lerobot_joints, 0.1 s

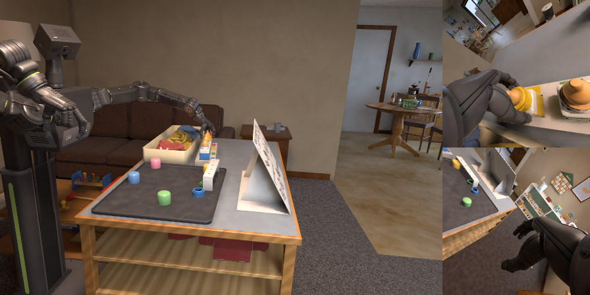R joints 30 127 -24 101 138 -59 -26, 384 -472 333, 0 0 -100, 96 29 0, 56, tips 13 5 105, 20 74 105, 5 74 105, -9 34 55, -18 33 50. L joints 107 66 -121 78 69 -54 59, 587 506 104, -1 -1 -100, -81 -59 2, 58, tips 13 -4 105, 20 -74 106, 5 -74 105, -9 -34 54, -17 -32 47. Torso joints 670. Base. Camera 839 -1154 521, -10 96 -27, 99 11 4
{"right_j1.pos": 30.0, "right_j2.pos": 126.6, "right_j3.pos": -24.5, "right_j4.pos": 101.5, "right_j5.pos": 137.6, "right_j6.pos": -59.4, "right_j7.pos": -25.6, "right_grip.pos": 70, "right_thumb_x.pos": 12.9, "right_thumb_y.pos": 4.8, "right_thumb_z.pos": 104.7, "right_index_x.pos": 20.3, "right_index_y.pos": 73.5, "right_index_z.pos": 105.4, "right_middle_x.pos": 5.1, "right_middle_y.pos": 73.8, "right_middle_z.pos": 105.2, "right_ring_x.pos": -8.6, "right_ring_y.pos": 33.6, "right_ring_z.pos": 55.1, "right_little_x.pos": -17.9, "right_little_y.pos": 32.8, "right_little_z.pos": 49.8, "left_j1.pos": 107.1, "left_j2.pos": 65.7, "left_j3.pos": -120.5, "left_j4.pos": 78.1, "left_j5.pos": 69.0, "left_j6.pos": -54.3, "left_j7.pos": 59.1, "left_grip.pos": 72, "left_thumb_x.pos": 12.8, "left_thumb_y.pos": -3.9, "left_thumb_z.pos": 104.8, "left_index_x.pos": 20.0, "left_index_y.pos": -74.3, "left_index_z.pos": 105.6, "left_middle_x.pos": 5.2, "left_middle_y.pos": -74.4, "left_middle_z.pos": 105.4, "left_ring_x.pos": -8.5, "left_ring_y.pos": -33.8, "left_ring_z.pos": 53.5, "left_little_x.pos": -17.5, "left_little_y.pos": -32.0, "left_little_z.pos": 47.3, "t1.pos": 669.7, "forward.pos": 0.0, "left.pos": 0.0, "turn_left.pos": 0.0}

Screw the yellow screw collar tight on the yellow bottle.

{"right_j1.pos": 30.0, "right_j2.pos": 126.6, "right_j3.pos": -24.3, "right_j4.pos": 101.3, "right_j5.pos": 137.6, "right_j6.pos": -59.6, "right_j7.pos": -25.6, "right_grip.pos": 70, "right_thumb_x.pos": 13.0, "right_thumb_y.pos": 4.8, "right_thumb_z.pos": 104.7, "right_index_x.pos": 20.3, "right_index_y.pos": 73.5, "right_index_z.pos": 105.3, "right_middle_x.pos": 5.1, "right_middle_y.pos": 73.7, "right_middle_z.pos": 105.2, "right_ring_x.pos": -8.7, "right_ring_y.pos": 33.8, "right_ring_z.pos": 55.2, "right_little_x.pos": -17.5, "right_little_y.pos": 33.0, "right_little_z.pos": 49.7, "left_j1.pos": 105.9, "left_j2.pos": 56.3, "left_j3.pos": -122.1, "left_j4.pos": 72.4, "left_j5.pos": 66.0, "left_j6.pos": -72.7, "left_j7.pos": 92.2, "left_grip.pos": 72, "left_thumb_x.pos": 12.7, "left_thumb_y.pos": -4.3, "left_thumb_z.pos": 104.8, "left_index_x.pos": 20.0, "left_index_y.pos": -74.4, "left_index_z.pos": 105.5, "left_middle_x.pos": 5.2, "left_middle_y.pos": -74.2, "left_middle_z.pos": 105.4, "left_ring_x.pos": -8.2, "left_ring_y.pos": -34.0, "left_ring_z.pos": 55.1, "left_little_x.pos": -17.3, "left_little_y.pos": -32.1, "left_little_z.pos": 48.0, "t1.pos": 668.6, "forward.pos": 0.0, "left.pos": -0.1, "turn_left.pos": 0.0}
